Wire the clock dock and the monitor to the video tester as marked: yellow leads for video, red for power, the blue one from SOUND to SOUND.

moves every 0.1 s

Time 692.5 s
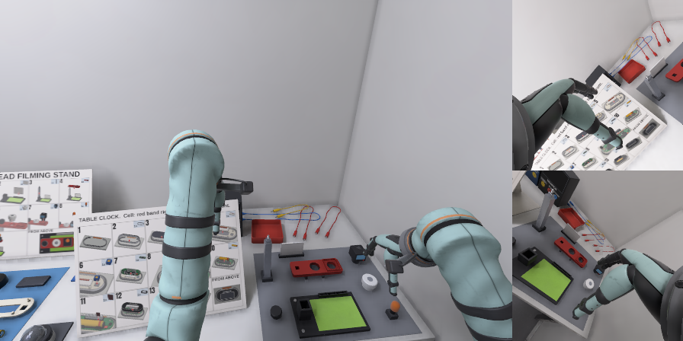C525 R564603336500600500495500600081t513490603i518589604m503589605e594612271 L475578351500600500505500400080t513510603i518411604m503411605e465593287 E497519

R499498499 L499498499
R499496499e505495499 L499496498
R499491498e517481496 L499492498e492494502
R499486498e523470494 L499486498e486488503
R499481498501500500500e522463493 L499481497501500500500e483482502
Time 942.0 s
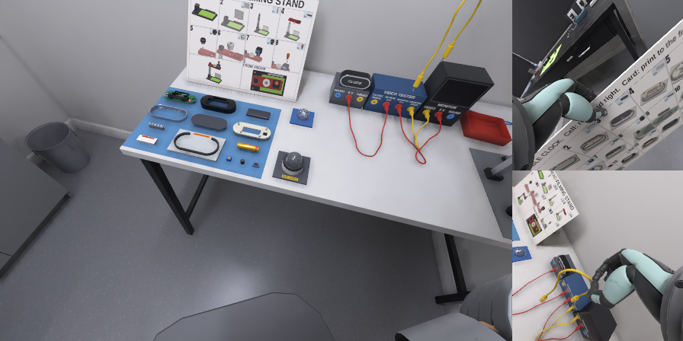C555 R607537381496600499481500598000t514529591i517539591m506537558e604527297 L356639141501600500597499524000t514462604i517453605m505453604e445567134 E486546

hold
hold
hold
hold
hold
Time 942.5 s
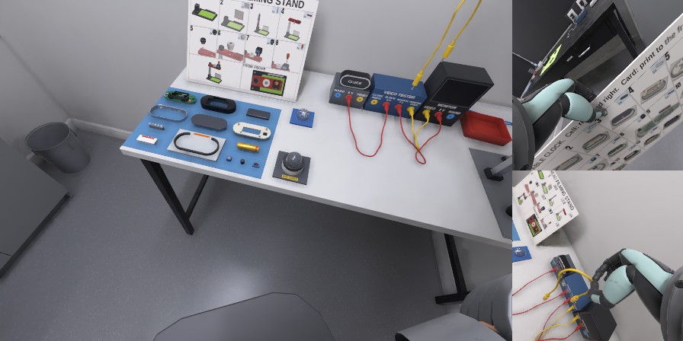C555 R607536381496600499481500598000t514529591i517539591m506537558e604527297 L356639141501600500597499524000t514462604i517453605m505453605e445567134 E486546

hold
hold
Lt503474485i499517491m499510494
hold
hold
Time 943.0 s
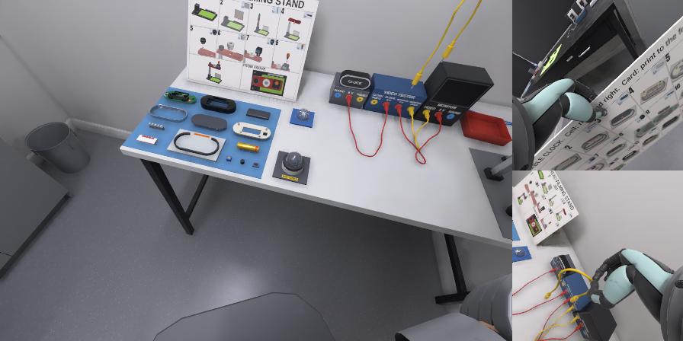C555 R607536381496600499481500598000t514529591i517539591m506537558e604527297 L356639141501600500597499524000t514462604i519453605m502453604e445567134 E486546

Lt503474486i497516493m501507497
hold
hold
R490508500
R480519501
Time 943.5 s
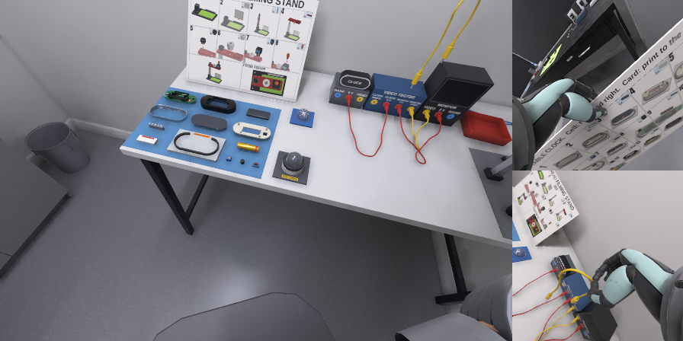C555 R605538382496600499481500598000t514529591i517539591m506537558e605528296 L356639141501600500597499524000t514462604i520452605m502452605e445567134 E486546

R476523501500499500500
R476524500 Lt502475486m502509495
R476525501
R475525502
R474525502 Lm500511494
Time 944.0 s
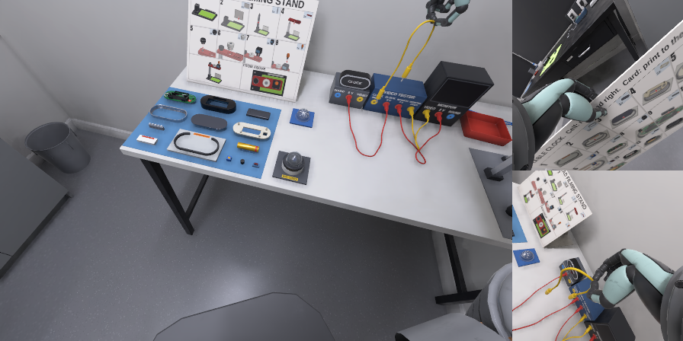C555 R592552383496600499480500598000t514529591i517539591m506537558e609533293 L356639141501600500597499524000t514462604i520452605m504452605e445567134 E486546

R474525502500499501500
R474525502
R473525501 Li496516492m502508496
R473526501
R473526500
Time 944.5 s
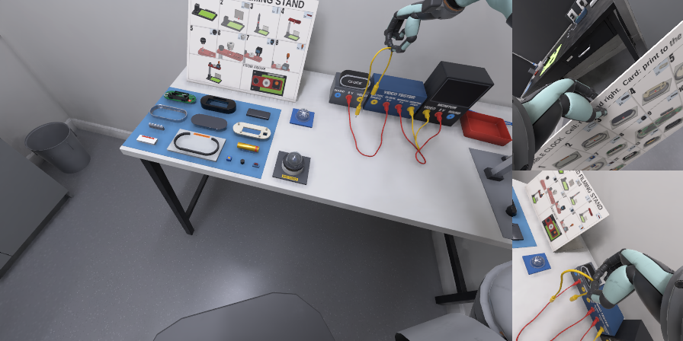C555 R577567384496600499480500598000t514529591i517539591m506537558e609539295 L356639141501600500597499524000t514462604i521453605m502452605e445567134 E486546

R475528497500499500500 Lm501510495
R477529494
R480529489
R484528485
R487527480
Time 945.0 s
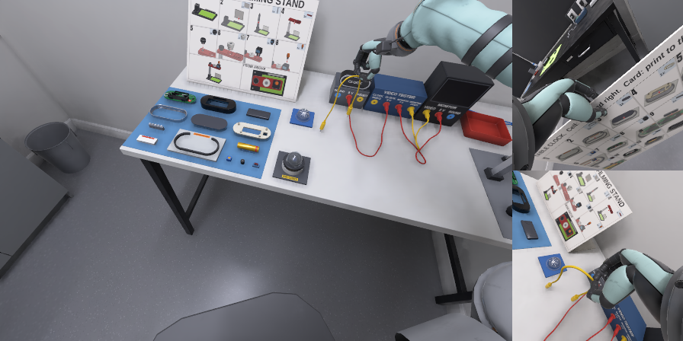C555 R565584380496600499479500598000t514529591i517539591m506537558e610544294 L356639141501600500597499524000t514462604i522453605m501452605e445567134 E486546

R489527476
R492526475
R495526475
R495526473
R494526472
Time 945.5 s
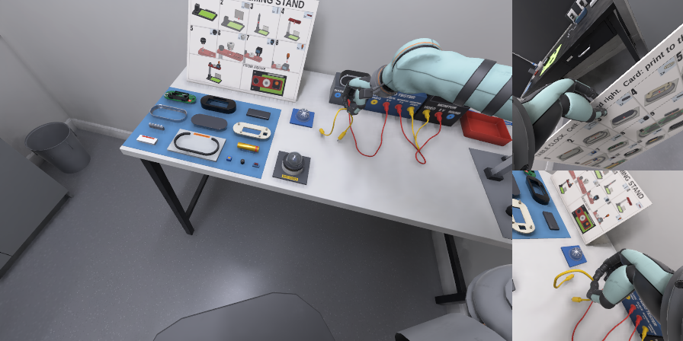C555 R561598368496600499479500598000t514529591i517539591m506537558e615545288 L356639141501600500597499524000t514462604i522453605m501452605e445567134 E486546

R494526472500499500500e506499491
R493526472 Lt503475486i495517492
R493526473
R494526474
R494526474 Li499519490
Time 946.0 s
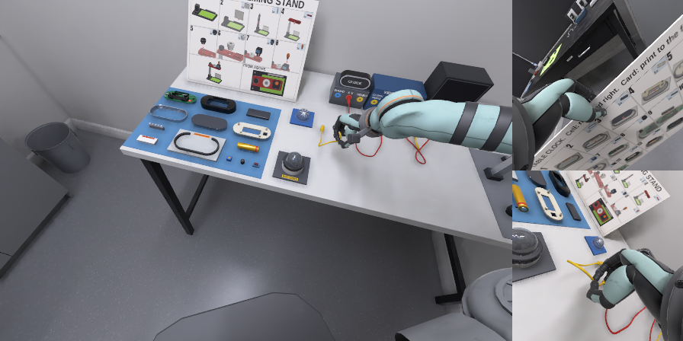C555 R557615352496600500478499598000t514529591i517540591m506537558e618547284 L356639141501600500597499524000t513462604i517452605m501452605e445567134 E486546

R493526474499500501500
R494524476
R495521480
R496517484500499500500
R497513487
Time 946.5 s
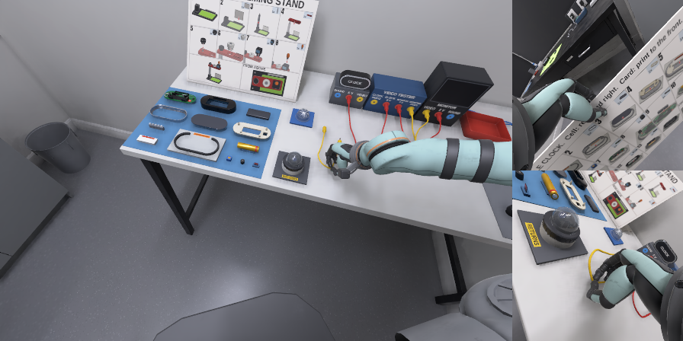C555 R554627341495600499478500598000t514529591i517539591m506537558e619553282 L356639141501600500597499524000t514462604i517452605m501454604e445567134 E486546

R499507492
Lt501475486m502508496
hold
R500499500
hold
